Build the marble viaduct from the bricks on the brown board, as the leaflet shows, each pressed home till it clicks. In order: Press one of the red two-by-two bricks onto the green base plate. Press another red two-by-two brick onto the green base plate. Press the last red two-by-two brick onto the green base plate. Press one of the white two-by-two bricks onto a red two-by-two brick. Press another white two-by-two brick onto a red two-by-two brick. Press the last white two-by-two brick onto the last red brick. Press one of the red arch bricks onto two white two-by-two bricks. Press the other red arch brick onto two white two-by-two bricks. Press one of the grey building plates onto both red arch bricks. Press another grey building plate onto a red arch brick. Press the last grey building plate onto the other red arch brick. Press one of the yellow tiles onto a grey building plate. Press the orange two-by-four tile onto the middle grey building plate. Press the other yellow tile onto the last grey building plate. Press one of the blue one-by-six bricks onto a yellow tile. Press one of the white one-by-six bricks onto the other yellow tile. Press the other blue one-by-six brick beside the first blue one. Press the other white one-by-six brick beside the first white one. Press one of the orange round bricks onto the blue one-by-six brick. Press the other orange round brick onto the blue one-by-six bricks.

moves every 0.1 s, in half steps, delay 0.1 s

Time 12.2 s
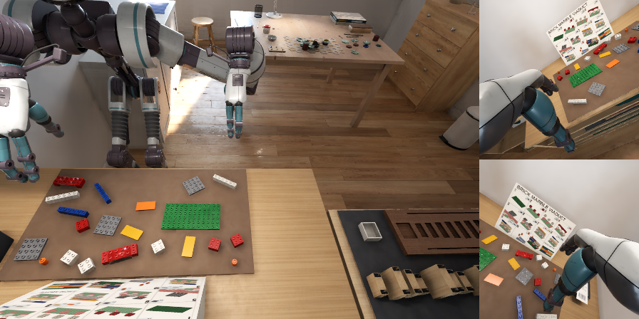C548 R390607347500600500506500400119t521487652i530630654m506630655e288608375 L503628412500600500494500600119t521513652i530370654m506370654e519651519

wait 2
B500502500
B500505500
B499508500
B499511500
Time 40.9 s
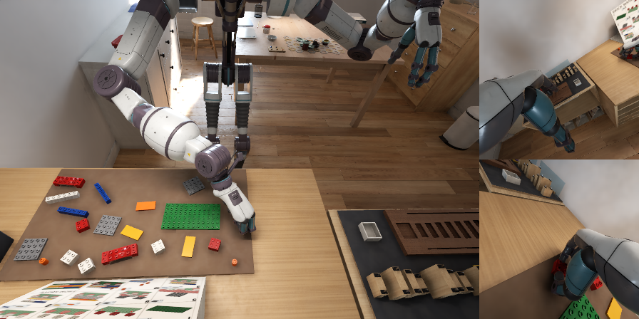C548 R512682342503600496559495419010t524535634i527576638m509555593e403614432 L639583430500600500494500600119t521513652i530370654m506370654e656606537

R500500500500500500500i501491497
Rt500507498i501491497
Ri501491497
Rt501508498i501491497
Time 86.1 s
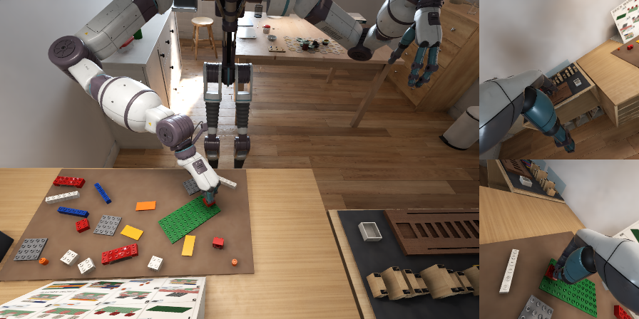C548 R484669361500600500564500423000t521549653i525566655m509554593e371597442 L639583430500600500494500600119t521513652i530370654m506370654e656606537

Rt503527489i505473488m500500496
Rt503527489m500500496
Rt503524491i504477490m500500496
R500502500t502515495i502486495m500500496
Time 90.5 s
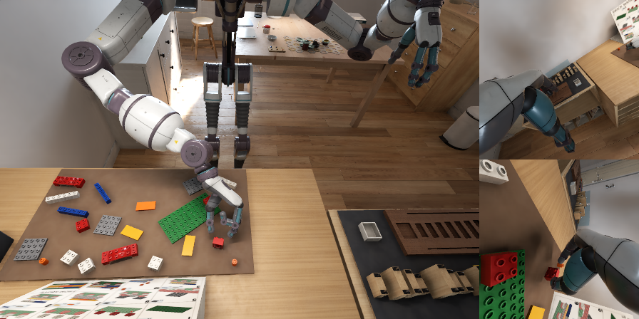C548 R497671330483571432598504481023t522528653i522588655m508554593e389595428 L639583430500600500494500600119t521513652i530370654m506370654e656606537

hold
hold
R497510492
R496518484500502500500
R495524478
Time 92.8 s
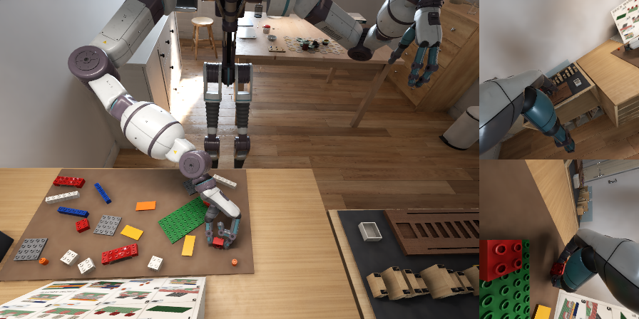C548 R496677325482571432598504479015t521534653i523582655m508554593e392597427 L639583430500600500494500600119t521513652i530370654m506370654e656606537

Rt500504500i500493500
Rt501505500i501493499
Rt501506500i501492499
Rt501503499i501495499
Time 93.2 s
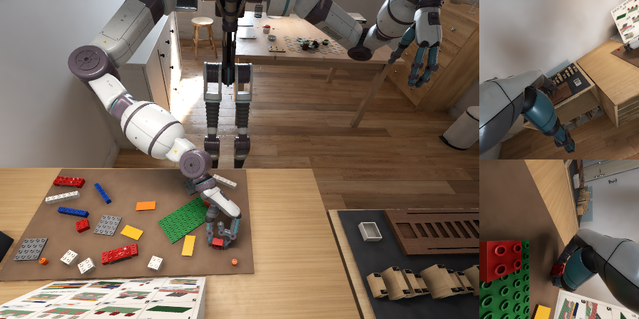C548 R496677325482571432598504479012t521534654i523579656m508555593e392597427 L639583430500600500494500600119t521513652i530370654m506370654e656606537

Rt501506498i501493498m500499497
Rt500507498i500494498m500499496
Rt500509498i500494498
Rm500500496
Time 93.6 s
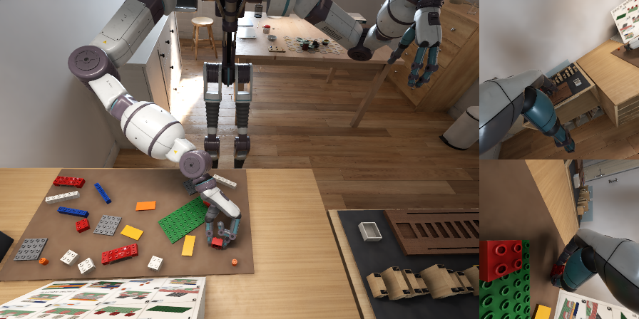C548 R495678325482571432598504479011t521533654i524576655m508555592e392597427 L639583430500600500494500600119t521513652i530370654m506370654e656606537

Rt501507499m500500496
R500498500i501493499m500500496
R500486500m500500497
R500468500
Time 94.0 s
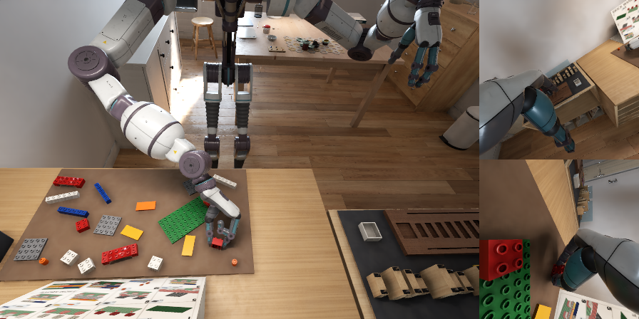C548 R495678325482571432598504479010t521535654i524576655m509554586e392597427 L639583430500600500494500600119t521513652i530370654m506370654e656606537

R502446500
R502436500502500498500
R502454500513506490500
R500482498524512483500e502464486
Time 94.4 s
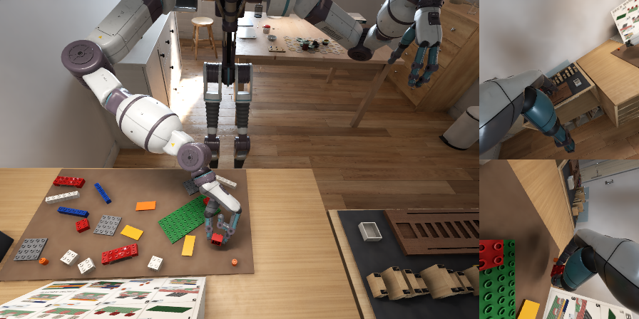C548 R495668325483571432598504479012t521533654i523577656m509555585e389592426 L639583430500600500494500600119t521513652i530370654m506370654e656606537

R501498496530514480500
R501496496530516480500
R502498498530516480500
R500498498529516478500
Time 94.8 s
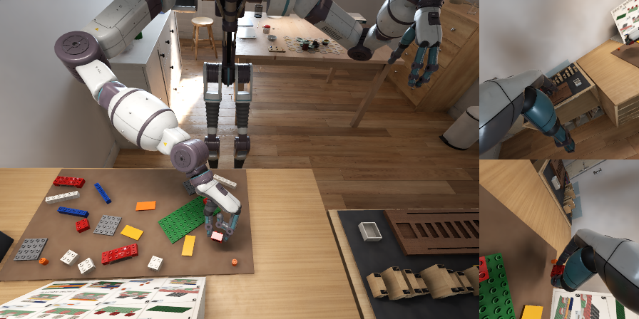C548 R496665325487585449595496469014t521532654i523578656m509555585e390585424 L639583430500600500494500600119t521513652i530370654m506370654e656606537

R500496498529514478500
R500498498530514480500
R499498496530514480500
R500500498529516478500
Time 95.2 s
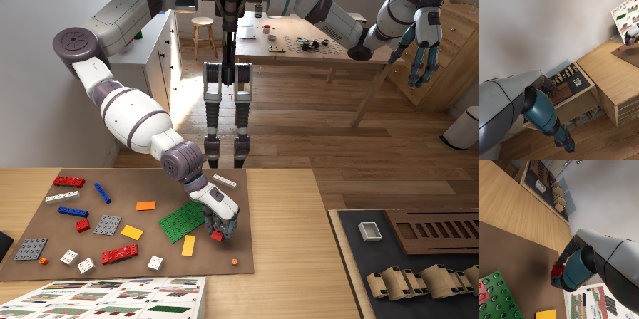C548 R496665325495594467590490459015t521531654i523578656m509555585e392583422 L639583430500600500494500600119t521513652i530370654m506370654e656606537

R498500498529516478500
R498500498530514480500
R498498496530514480500
R500500498529516478500
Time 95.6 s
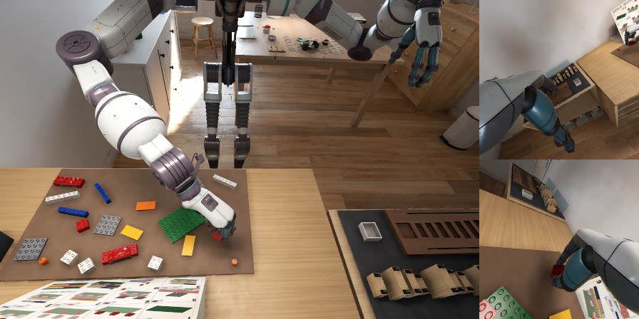C548 R497666326509599491582487445015t521531654i523578656m509555585e393585422 L639583430500600500494500600119t521513652i530370654m506370654e656606537

R500504498529516478500
R498502498530516480500e510520501
R498502498530516480500
R498502498527514478500
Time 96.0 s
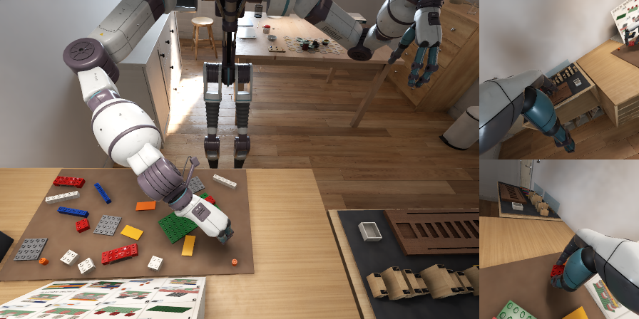C548 R497666326525596511573489433015t521531654i523578656m509555585e395590423 L639583430500600500494500600119t521513652i530370654m506370654e656606537

R498504498527514478500
R498504498530516480500
R498504498530516480500
R498506500530516480500
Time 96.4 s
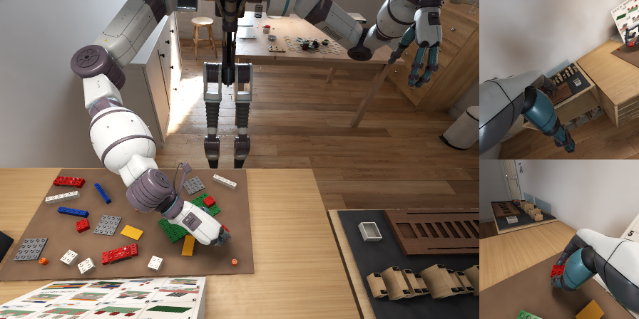C548 R497666327541587527564494423015t521531654i523578656m509555585e398595424 L639583430500600500494500600119t521513652i530370654m506370654e656606537

R498506500529516478500e512518502
R498504500528514480500
R498502500517508488500
hold
